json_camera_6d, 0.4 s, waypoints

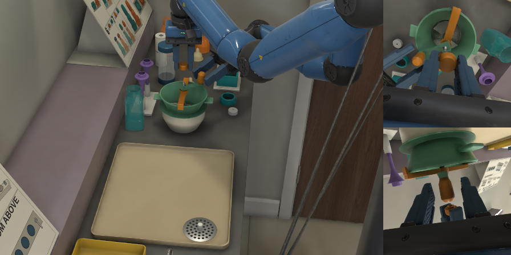R 32 -144 1746, -74 60 -29, 62 46 -63, 42. L -23 -172 1682, -2 82 57, -100 -1 -2, 27. Base. Camera 1034, 3 -82 -58
{"right": {"position": [0.032, -0.144, 1.746], "rotation": [0.246, 0.650, 0.719, 0.621, 0.464, -0.632], "gripper": 0.042}, "left": {"position": [-0.023, -0.172, 1.682], "rotation": [0.015, 0.573, -0.820, -1.000, -0.008, -0.023], "gripper": 0.027}, "base": [0.000, 0.000, 0.000]}

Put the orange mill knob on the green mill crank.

{"right": {"position": [0.032, -0.144, 1.747], "rotation": [0.245, 0.649, 0.720, 0.621, 0.465, -0.631], "gripper": 0.042}, "left": {"position": [-0.021, -0.174, 1.686], "rotation": [0.005, 0.578, -0.816, -1.000, -0.016, -0.017], "gripper": 0.000}, "base": [0.000, 0.000, -0.001]}
